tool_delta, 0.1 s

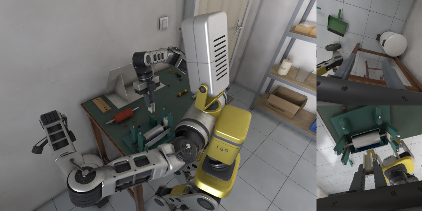R -23 540 648, 18 96 -19, 76 -2 65, 18. L -362 664 446, -1 100 0, -68 -1 74, 60. Base. Camera 805, 1 65 76, 100 -2 0

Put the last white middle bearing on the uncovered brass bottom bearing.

R490439503500501498482 L500500500 B500500500
